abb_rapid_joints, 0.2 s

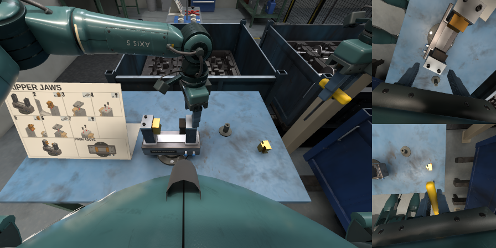R joints 101 73 -80 110 -80 108 -152, 392 -358 331, 0 0 -100, 18 -98 0, 16. L joints 102 10 -102 92 -78 81 4, 424 -22 228, 0 0 -100, 97 25 0, 70. Torso joints 407. Base. Head -1 51. Camera 106 -1 569, 63 -1 -77, -1 -100 0
T_ROB_R: MoveAbsJ [100.6,72.8,-80.3,109.5,-80.1,107.8,-151.7], vmax, fine, tool0;
T_ROB_R: g_MoveTo 16.1;
T_ROB_L: MoveAbsJ [102.2,10.3,-101.7,92.3,-78.1,80.5,4.0], vmax, fine, tool0;
T_ROB_L: g_MoveTo 69.5;
Set_torso [406.7];
Set_base [0.0,0.0,0.0];
Set_head [-0.6,50.7];

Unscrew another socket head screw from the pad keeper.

T_ROB_R: MoveAbsJ [100.6,72.8,-80.3,109.5,-80.1,107.9,-151.7], vmax, fine, tool0;
T_ROB_R: g_MoveTo 0.0;
T_ROB_L: MoveAbsJ [101.4,10.6,-100.8,92.3,-78.9,81.4,-9.5], vmax, fine, tool0;
Set_base [-0.1,-0.1,0.0];
Set_head [-0.6,50.6];
